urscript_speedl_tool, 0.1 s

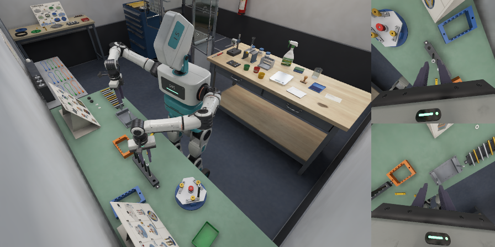R -443 824 1055, 0 100 0, 2 0 100, 37. L -214 888 599, 0 100 0, -97 0 -25, 28. Base. Camera 1935, 0 71 70, 100 0 0

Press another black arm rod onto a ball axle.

speedl(in_tool([0.000, 0.000, 0.000, 0.00, 0.00, 0.00]), a=5) # right
rq_move(182) # right
speedl(in_tool([0.000, 0.000, 0.000, 0.00, 0.00, 0.00]), a=5) # left
rq_move(198) # left
set_base([0.000, 0.000, 0.00])
